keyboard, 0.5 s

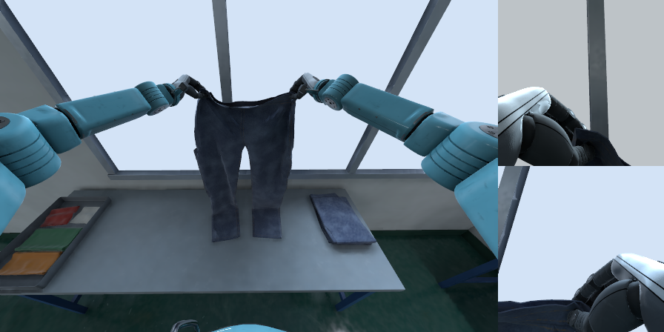R 163 202 656, -45 68 58, 19 -56 81, 0, tips 15 43 122, 21 57 125, 4 56 124. L -168 198 656, 61 56 56, 30 50 -81, 0, tips 15 -42 122, 20 -55 125, 4 -55 125. Base. Head 0 40. Camera 1014, 0 64 77, 100 0 0

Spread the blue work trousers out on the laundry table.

-
